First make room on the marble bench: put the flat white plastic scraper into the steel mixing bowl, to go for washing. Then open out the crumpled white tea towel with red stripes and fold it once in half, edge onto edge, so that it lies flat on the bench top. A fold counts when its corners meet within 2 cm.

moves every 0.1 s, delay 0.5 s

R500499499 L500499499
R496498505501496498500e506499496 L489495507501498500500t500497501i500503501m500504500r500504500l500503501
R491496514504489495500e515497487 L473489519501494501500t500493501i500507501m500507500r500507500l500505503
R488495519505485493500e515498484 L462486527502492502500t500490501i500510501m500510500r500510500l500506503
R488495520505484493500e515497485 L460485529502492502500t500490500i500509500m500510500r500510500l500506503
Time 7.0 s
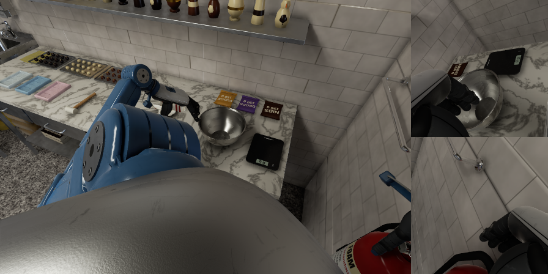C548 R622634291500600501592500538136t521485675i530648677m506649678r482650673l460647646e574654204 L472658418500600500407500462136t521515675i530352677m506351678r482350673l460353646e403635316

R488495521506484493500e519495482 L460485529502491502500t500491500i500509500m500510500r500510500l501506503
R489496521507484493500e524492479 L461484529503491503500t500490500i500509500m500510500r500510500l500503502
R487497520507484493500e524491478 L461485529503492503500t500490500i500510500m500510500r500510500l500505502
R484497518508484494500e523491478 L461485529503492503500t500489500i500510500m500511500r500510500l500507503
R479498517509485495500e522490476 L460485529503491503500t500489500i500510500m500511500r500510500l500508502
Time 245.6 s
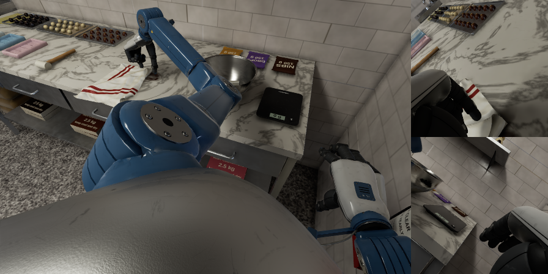C548 R585630329513582556518443580136t521485675i530649677m506649678r482650673l460647646e593649174 L428633492502600498579497439047t521481677i521388678m509438606r486443594l470444585e512603388

Lt500497500
L495498502500499500500t500498499i500506499m500500499r500500499
L486498508500497499500t500498500i500503500m500499500
L479498513499496498500t500495500i500505500
L477498514499495498500t500492500m500500501
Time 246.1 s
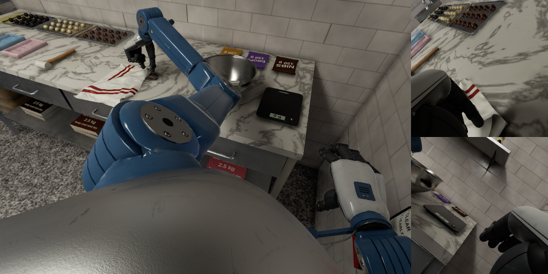C548 R585630329513582556518443580136t521485675i530649677m506649678r482650673l460647646e593649174 L428633492502600498579497439025t521466677i522401678m509438606r486443594l470444585e512603388

L478498514500495498500t500496500i500505500
L479497514500496498500t500496500i500505500
L480498512500496498500t500498499i500504499m500500499
L481500511500496499500t501491498i501509498m500500496r500499497l500500497
L485504509500497499500t500499500i499500500m499500500r500499500l500500501
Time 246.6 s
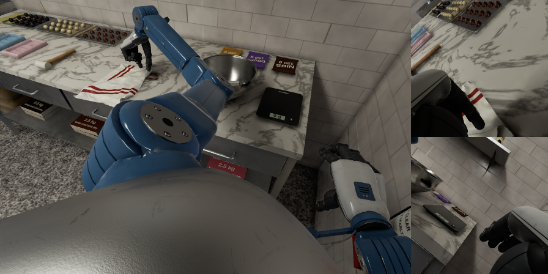C548 R585630329513582556518443580136t521485675i530649677m506649678r482650673l460647646e593649173 L422633497504600496582494443018t522461677i522406678m509438605r486443594l470444584e505600391

L491508505t500499500i500502500m500500501l500500501
L495511501501499500500t499504501i499496501m500500502r500500502
L498511499t499502501
L500509499
L500505499
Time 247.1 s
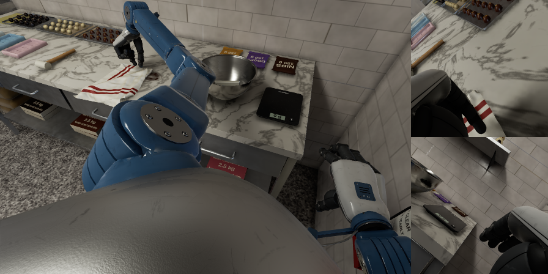C548 R585630329513582556518443580136t521485675i530649677m506649678r482650673l460647646e593649173 L411634504508600495586490449004t522452675i523416677m509438603r486443592l470444583e491591397

L500503498
hold
hold
L506503496501500502500t500503500i499494501
L511503493502500505500t500507500i499488501
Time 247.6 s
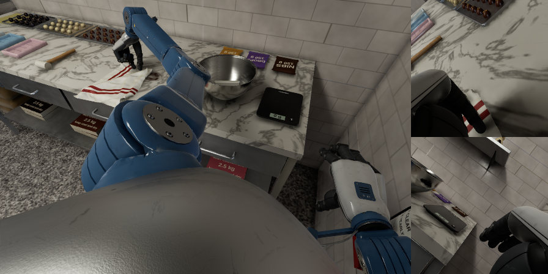C548 R585630329513582556518443580136t521485675i530649677m506649678r482650673l460647646e593649173 L409639506509600495586490450009t521456677i522413678m509438605r486442594l470444585e487592398

L512503492502500504500t500510500i499484500
L509503493t500510500i499483500
L507502494t500510500i499483499
L506502495t500511500i499482499
L506502495499500500500t500511500i500481499
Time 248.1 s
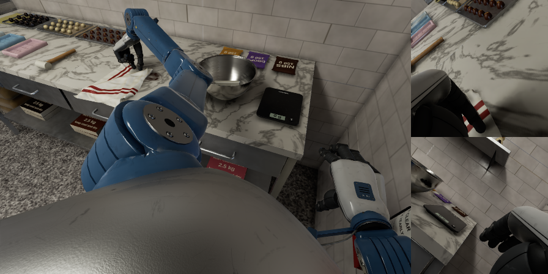C548 R585630329513582556518443580136t521485675i530649677m506649678r482650673l460647646e593649174 L411640505506600498587494450012t521457677i522410678m509438605r486442594l470444585e489593397

L506501495t500511500i500482499
L506501495t501511500i501484500
L506500495t501514500i501485500
L506500495t500517499i501485499
L506500495t500518499i501488499
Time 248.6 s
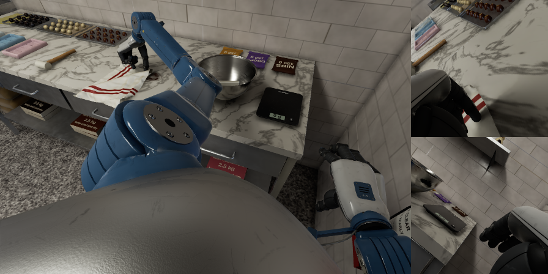C548 R585630329513582556518443580136t521485675i530649677m506649678r482650673l460647646e593649174 L415640503502600500587498450041t521474677i521386677m509438605r486442594l470444585e496599394

L506500495t500518498i501489499
L506499495t500518498i500489499
L504499496t500514498
L502499497i500498500
Lt500504500i499503501
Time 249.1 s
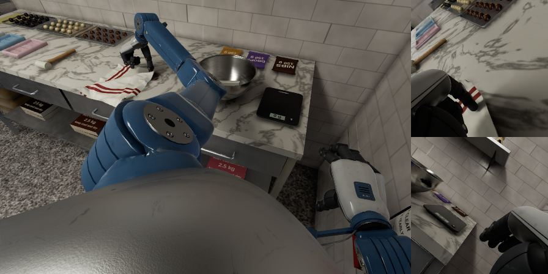C548 R585630329513582556518443580136t521485675i530649677m506649678r482650673l460647646e593649174 L418640501502600499587498450072t521494676i522362676m509438605r486442594l470444585e500601392

Lt500491502i499510503r500500499
L500499499500500500500t500482503i499517504m500500497r500500497l500500497
Lt500478503i500521504m500501495r500500496l501500496
Lt500483502i501518503r500500496l501499496
Lt500491501i501510501m500500495r500500496l501499496
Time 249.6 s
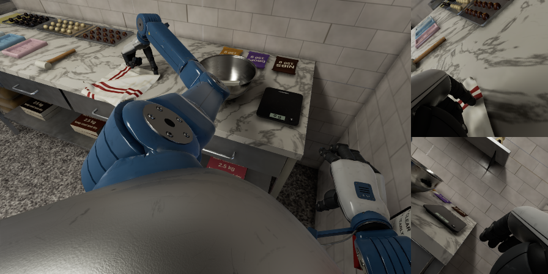C548 R585630329513582556518443580136t521485675i530649677m506649678r482650673l460647646e593649173 L420641499502600499587498450100t521516674i522350675m509438605r486442594l470444585e502602391

L501502498t500512498i500491498m500499505r500500503l500500503
Lt500515498i500487497r500500503l500501505
Li501487498r500500503l500501504
Li501493499r500500502l500500502
hold
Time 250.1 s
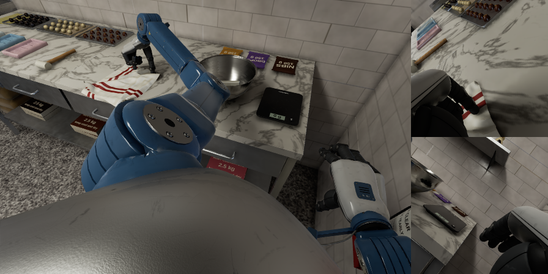C548 R585630329513582556518443580136t521485675i530649677m506649678r482650673l460647646e593649174 L420640500501600500587499450065t521491678i521371680m509439600r486443589l470444580e503602391

Li501500500
Li500502500
Li500503500
Li500504501
L500500499500500500500i500505501
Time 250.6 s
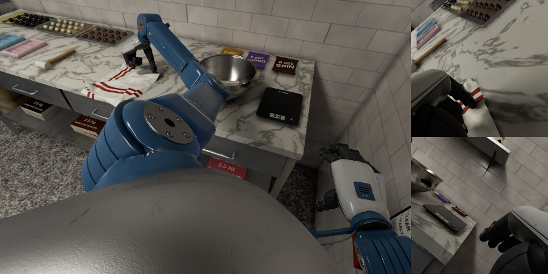C548 R585630329513582556518443580136t521485675i530649677m506649678r482650673l460647646e593649174 L420640499501600499587498450087t521505676i522356677m509438606r486443593l470444585e503602391

L505500504500499500500
L511500510500497500500i500505501
L515500512500497499500
L516500511500497499500i500503501
L518500507500497499500
L521500503500497499500
L523500500500497499500i501503501
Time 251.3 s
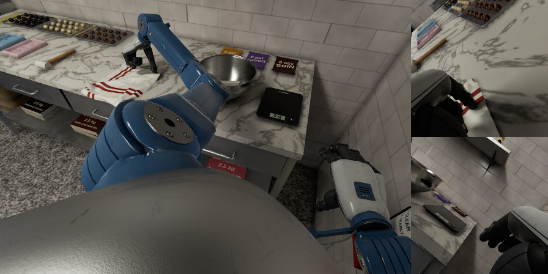C548 R585630329513582556518443580136t521485675i530649677m506649678r482650673l460647646e593649174 L421640500501600500587499451085t521505676i521360677m509438606r486443593l470444585e503602391

L523501498500498499500e513497499
L519501498500498499500i501503501e510497499
L513500499
L507501499
hold
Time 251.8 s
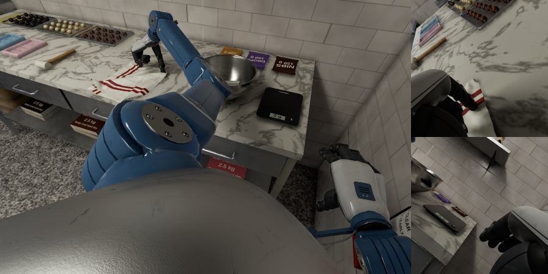C548 R585630329513582556518443580136t521485675i530649677m506649678r482650673l460647646e593649174 L430640505501600500590499456084t521505676i521362678m509438606r486443593l470444585e504600392

Li500502501
hold
L500500498t500498500i500501500
L500491499t500495500i500504499
L500479498t500492500i500507499
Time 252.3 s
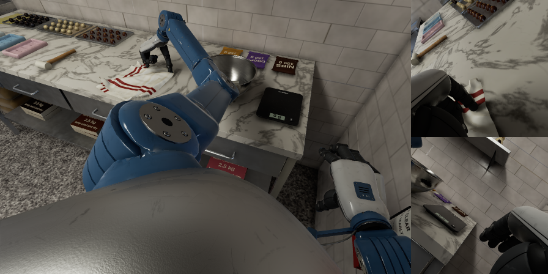C548 R585630329513582556518443580136t521485675i530649677m506649678r482650673l460647646e592650174 L438640505500600500591500459084t521505676i521362678m509438606r486443593l470444585e509600390

L495473494t500490500i500508499
L491474489t500490500i500509500
L483480481t500495500
L477485475t500495500i500507500
L472490470i500505500m500500499l501500499
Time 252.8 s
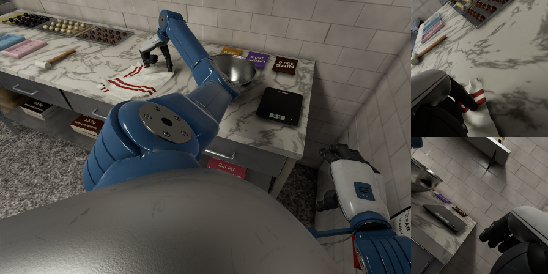C548 R585630329513582556518443580136t521485675i530649677m506649678r482650673l460647646e592649173 L439639505501600500591500459080t521502676i521364678m509438606r486443593l470444585e510599390

L469491467t500500501i500501500m500500499l501500500
L468491466t500500501i500501500m500501500
L469492466t500499500m500500501
L470495466
L471498466
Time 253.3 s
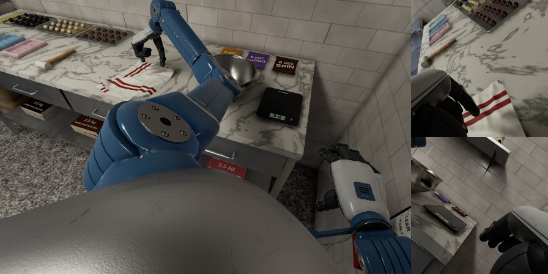C548 R585630329513582556518443580136t521485675i530649677m506649678r482650673l460647646e592649173 L432628498501600500591499459062t521490676i521377678m509438606r486443593l470444585e511598391

L472503467498500499500
L473507468
L474509468498500499500
L475510468498500498500
L476509469
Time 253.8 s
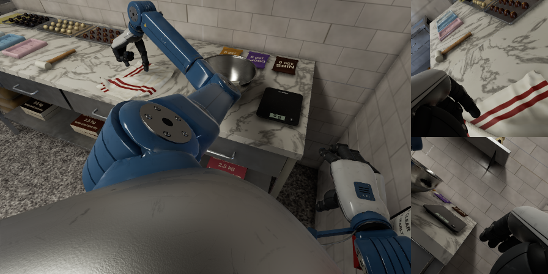C548 R585630329513582556518443580136t521485675i530649677m506649678r482650673l460647646e593649174 L416625481502600501591499459058t521488677i521380678m509438606r486443593l470444585e511602389

L477508471499500499500
L482505478
L488503485
L494501492
hold
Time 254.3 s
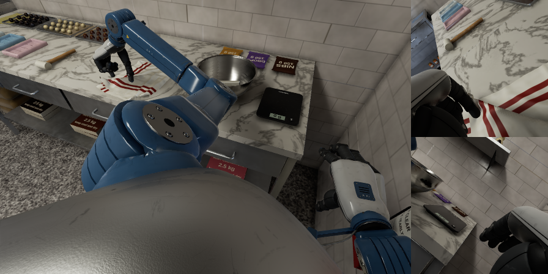C548 R585630329513582556518443580136t521485675i530649677m506649678r482650673l460647646e593649174 L402629464505600499591495458058t521488677i521380678m509438606r486443593l470444585e508606388

hold
L499507498
L499514498
L499516498
L500512498
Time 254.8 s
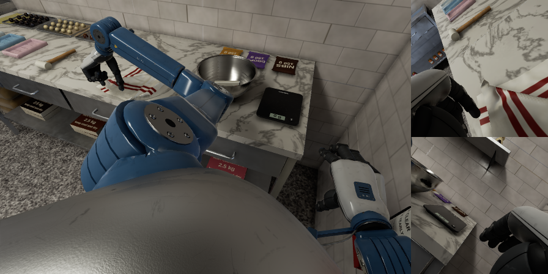C548 R585630329513582556518443580136t521485675i530649677m506649678r482650673l460647646e593649174 L394633454506600498591494458058t521488677i521380678m509438606r486443593l470444585e506607388

L500507498
L500503498
Li500499501
hold
hold
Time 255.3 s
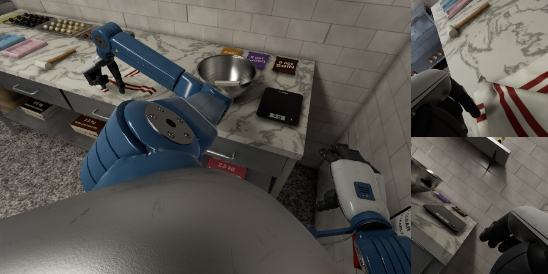C548 R585630329513582556518443580136t521485675i530649677m506649678r482650673l460647646e593649174 L394638454506600498591494458058t521488677i521380678m509438606r486443593l470444585e506609387

Li500499500
L500502499t500503500i500496500
L504502496500501499500t500506500i500491499
L507502494500502500500t500509500i500486499
L508502494500502500500t500510500i500484499
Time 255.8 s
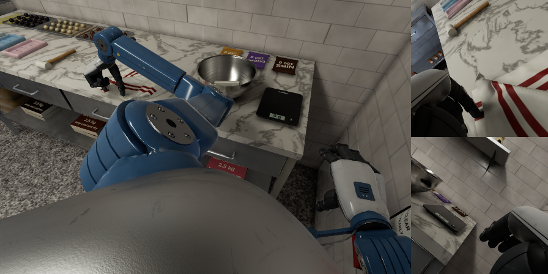C548 R585630329513582556518443580136t521485675i530649677m506649678r482650673l460647646e593650174 L394640454505600498591495458058t521488677i521380678m509438606r486443593l470444585e507610386

L507501494500502500500t500511500i500484499
L506500494t500511500i500485498
L505499494500502499500t500510500i501486497
L504499496t500507499
L503499496i500502501
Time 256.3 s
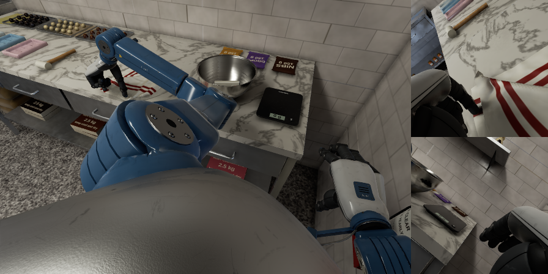C548 R585630329513582556518443580136t521485675i530649677m506649678r482650673l460647646e593650174 L396640452503600499590496457071t521496677i521369678m509438606r486443593l470444585e509611385

Li500508503
hold
Li500505501
Li500503501
Li500502501
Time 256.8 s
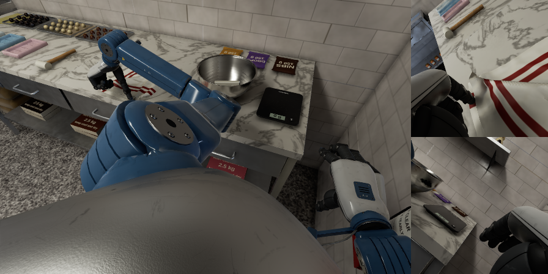C548 R585630329513582556518443580136t521485675i530649677m506649678r482650673l460647646e593649174 L399641450503600499589497454098t521511676i522346674m509438606r486443593l470444585e512613383

Li500502501
hold
hold
L501488499500501500500t500496501i500502501
L504477499500503500500t500493501i500505501
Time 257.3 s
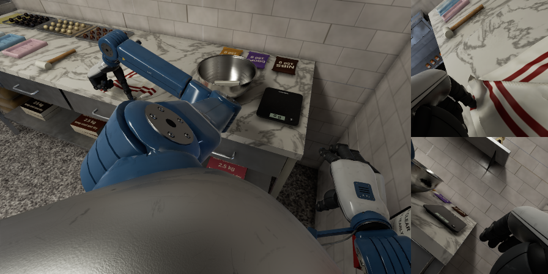C548 R585630329513582556518443580136t521485675i530649677m506649678r482650673l460647646e593649174 L399640450503600499589497454094t521512676i522354677m509438606r486443593l470444585e512613383

L509475498501506499500t500490500i500508500
L514482497502508499500t500490500i500507499
L519489497502511499500t500490500i500506499
L523494497503513499500t500490500i500507499
L524497497503514498500t500490500i500509500
L524498497502515498500t500490500i500510500
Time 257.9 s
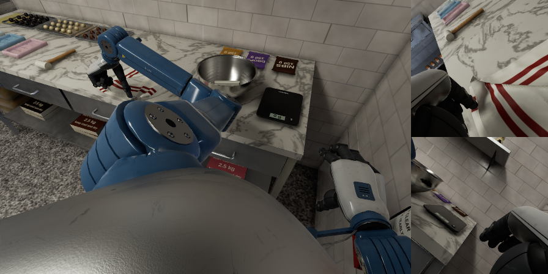C548 R585630329513582556518443580136t521485675i530649677m506649678r482650673l460647646e593649174 L400636450503600499588497452088t521508677i522360679m509438606r486443593l470444585e513612383

L524499497502515498500t500490500i500510500
L525501497502515498500t500490500i500510500
L525503497501515499500t500491500i500510500
L524503497500514499500t500491500i500510500
L522504497500513498500t500502500i500501500
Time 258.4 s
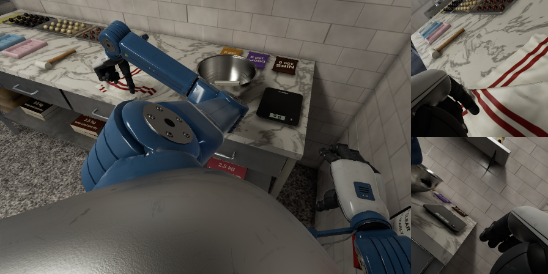C548 R585630329513582556518443580136t521485675i530649677m506649678r482650673l460647646e593649174 L411631449504600503576499435064t522491677i522374678m509438606r486443593l470444585e518612381

L519503498500512498500t500495499i500506499m500500498r500500499l500500498
L514502498500509499500t499500500i500502500m500500499r499500500l500501500
L508501498500505499500t500496500i500504500l500500501
L503499498500502499500t500497500i500502500l500500501
Lt501490499i501509499m500500497r500500497l500499497
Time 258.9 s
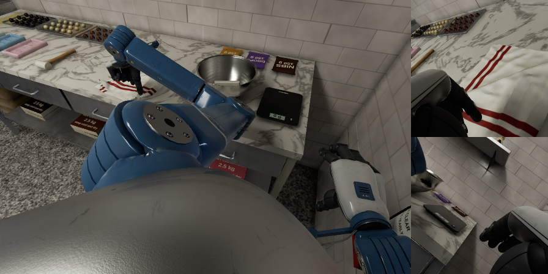C548 R585630329513582556518443580136t521485675i530649677m506649678r482650673l460647646e593649174 L425632449505600504555500416040t522476677i522391678m509438606r486443593l470444585e524615376

Lt500499500i499500500m500500501r501500500l501500500
L499499499i499498500r500500501l501500501
L500500498r500500502
L503506490502500501500t500501500
L506512483504500502500
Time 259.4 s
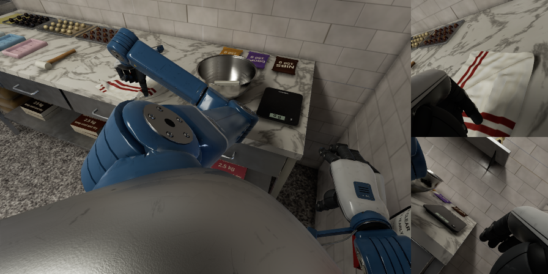C548 R585630329513582556518443580136t521485675i530649677m506649678r482650673l460647646e592650174 L432633448506600503543500410035t521473677i522395678m509438605r485443593l470445585e525617374

L506514484504500502500
L503511491
L500509496501500500500
L499506498
L499503499
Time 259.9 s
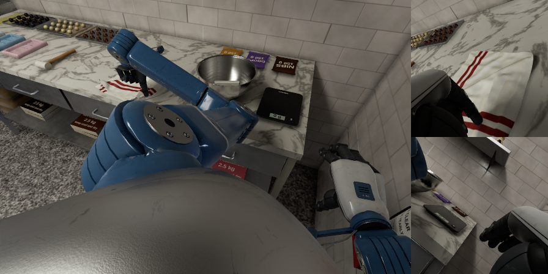C548 R585630329513582556518443580136t521485675i530649677m506649678r482650673l460647646e593650174 L432634447506600504542501409033t521471677i521396678m509438606r486443594l470444585e527618373

L500502499
L500502499
hold
Lt500499500i500501500
L499502500502500501500t500496500i500504500
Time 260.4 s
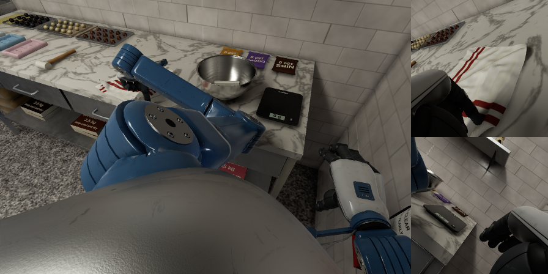C548 R585630329513582556518443580136t521485675i530649677m506649678r482650673l460647646e592650174 L434640443505600508542505410033t522471676i521396678m509438606r486443594l470444585e531622367

L499502501504500502500
L498503503504500502500i500504500
L497503504504499502500i500504500
L497504505504499502500t500496500i500504500
L497504505504500502500i500504500
L497505505505500502500t500495500i500504500
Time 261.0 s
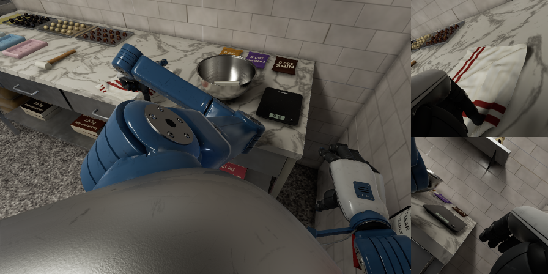C548 R585630330513582556518443580136t521485675i530649677m506649678r482650673l460647646e592650174 L433640443504600508542506410032t522471676i522398678m509438606r486443594l470444585e530622367

L497505505506500502500i499504500
L498506504507500504500i499504500
L498506504508499505500t500495500i500504500
L499507503507499504500t499495500i500505500
L499508502506500502500i500505500
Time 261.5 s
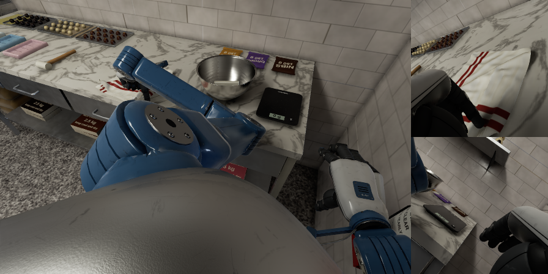C548 R585630330513582556518443580136t521485675i530649677m506649678r482650673l460647646e592650175 L432639446502599513543511410029t522470677i522403678m509438606r486443594l470444585e531623367

L499508501504500502500t499496500i500505500
Lt499497500i501505500
Lt499497500i501505500
Lt498497501i500505500
Li500505500
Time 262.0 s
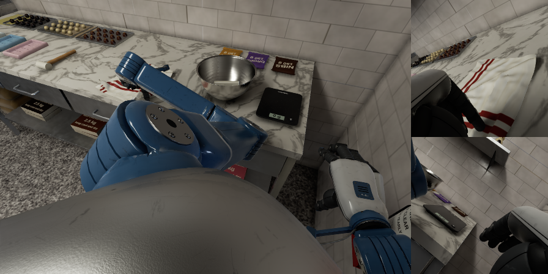C547 R585630330513582556518443580136t521485675i530649677m506649678r482650673l460647646e592650175 L431639448498598522543521412021t522466676i522409678m509438606r486443594l470444585e532625364

Lt498497501i500505500
Lt499496500i501506500
Lt499495500i501506500
Lt499496500i501506499
Lt498498501i501506499
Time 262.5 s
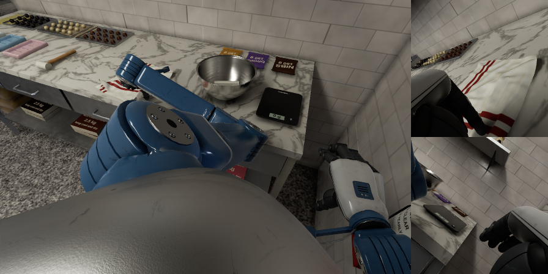C547 R585630330513582556518443580136t521485675i530649677m506649678r482650673l460647646e592650175 L431639448497597524543523412011t523460676i522417678m509438606r486443594l470444585e533626362

Lt498498501
Lt498497501i500503500
Lt498496500
Lt498496500
L499505501t498494500
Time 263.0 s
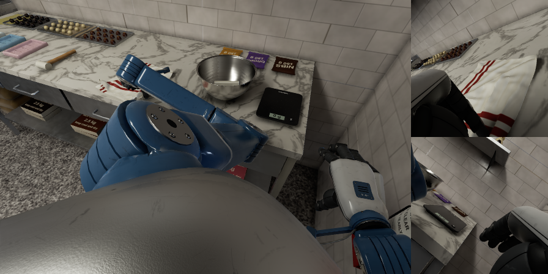C548 R585630330513582556518443580136t521485675i530649677m506649678r482650673l460647646e592650175 L431639448497597524543523413000t523452676i524426678m509438606r486443594l470444585e533626362

Lt499496499i501505499
Lt500491497i502511496m500500496r500500497l500500497
Lt500485495i503517494m500501495r500500496l501500496
Lt500484495i503518493m500500495r500500496
Lm500500495r500500496l501499496
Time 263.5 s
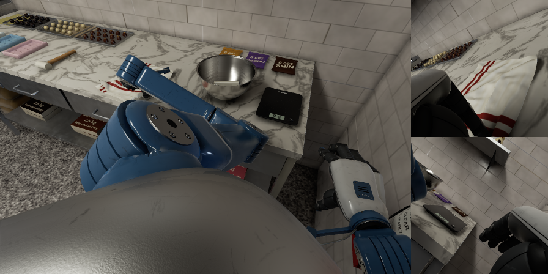C548 R585630330513582556518443580136t521485675i530649677m506649678r482650673l460647646e592650175 L431639448497597524543523413000t523448677i524428678m509438606r486443594l470444585e533626362

Lm500500496r500500496
Lm500500496r500499496l500499497
Lm500500496r500499496l500499497
Lm500500496r500499496l500499497
Lm500500496r499499496l500499497
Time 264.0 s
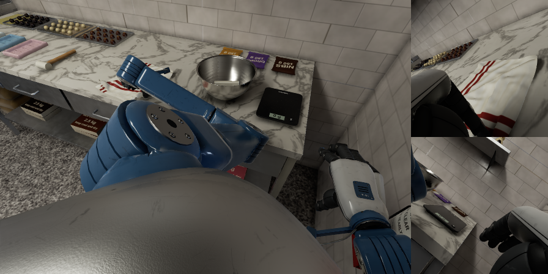C548 R585630330513582556518443580136t521485675i530649677m506649678r482650673l460647646e592650175 L431640449497597524543524413000t522446676i524428678m509438600r486443589l470444581e533626361

Lm500499496l500499497
Lr499498498
Lm500498498r500498498l500499498
hold
Lr500498499
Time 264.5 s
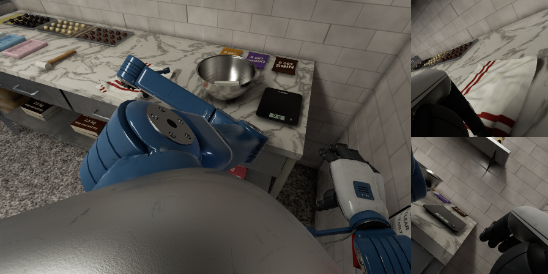C548 R585630330513582556518443580136t521485675i530649677m506649678r482650673l460647646e592650175 L431640449496597524543524413000t522446676i524428678m509438593r486442583l470442575e533626361

hold
L500497499t500491497i502511496m500500501r500500501l501500501
L500486499t500505499i500494500m500502507r500503504l501500504
L499480499497501499500t500522501i498475502m500499510r500501507l501502507
L499484498493502497500t499526501i497470501m500501513r500502508l501502506
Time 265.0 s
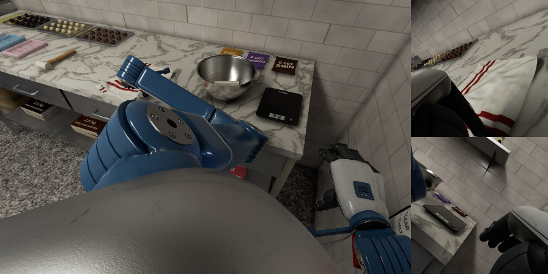C548 R585630330513582556518443580136t521485675i530649677m506649678r482650673l460647646e592650175 L431640449496597525543524413000t522444676i524430677m509436589r486440579l469441572e533627361

L499492498489503495500t500519501i498476500l500502504
L500496498488503494500t500507500i499488499m500502505r500500503l500501502e487484522
L500498497490503495500r500500503l500500502
L501499496494502497500r500500503l500500502
L500502496497501498500r500500503l500500502
L500508498499500499500r500501502l501500502
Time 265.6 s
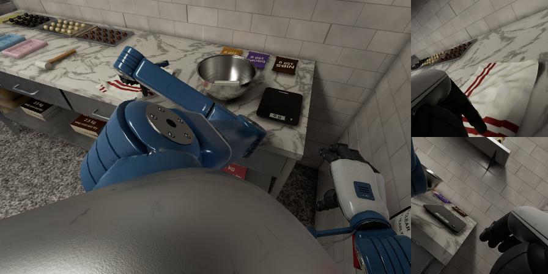C548 R585630329513582556518443580136t521485675i530649677m506649678r482650673l460647646e592650174 L431634448498598520542519411021t521464677i522408679m509437600r486441587l470442579e531623365

L499512499r500501502l501501502
L500512499
L499507499
hold
hold
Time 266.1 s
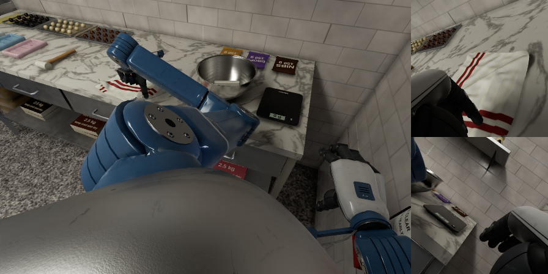C548 R585630329513582556518443580136t521485675i530649677m506649678r482650673l460647646e593650174 L432635446506600505539502408033t521471677i521396678m509439605r486442592l469443582e526619372

hold
L499500500498500499500t500495500i500504500
L498502501496500498500t500494500i500505500
L497501502t500494500i500505500
L498502502498500499500t500495500i500505500
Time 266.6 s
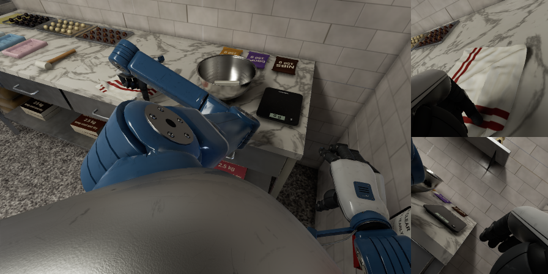C548 R585630329513582556518443580136t521485675i530649677m506649678r482650673l460647646e592650174 L432640446506600504539502408033t521471677i521396678m509439605r486443594l470444584e527620371

L499502502t500495500i500505500
L499502502t500495500i500505500
L499502501t500495500i500505500
L499502501t500495500i500504500
L498502502t500495500i500504500
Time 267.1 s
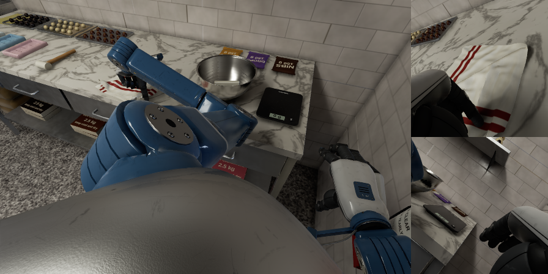C548 R585630329513582556518443580136t521485675i530649677m506649678r482650673l460647646e592650174 L432640447508600501539498408024t522465677i522401678m509439605r486443594l470444584e525619373

L498502502t500495500i500504500
L499502502t500495499i500503500
L499501501499500499500t500495500i500503501
L499501501i500503501
L498502502498501500500t499496500i500504500
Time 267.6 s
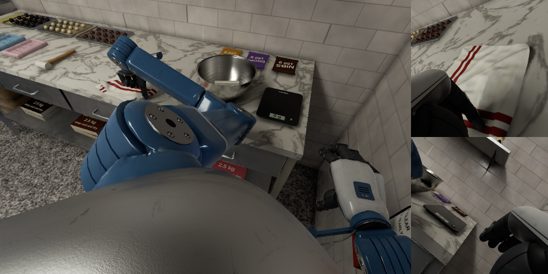C548 R585630329513582556518443580136t521485675i530649677m506649678r482650673l460647646e592650174 L431640449508600501539498408012t522457677i522408678m509439605r486443594l470444584e524619374

L498502502t499495500i500505500
L499502502499500499500t499495500i500505500
L499502502499500499500t500495500
L499502501498500499500t500495500i500504501
L499502501t500495500i500503501
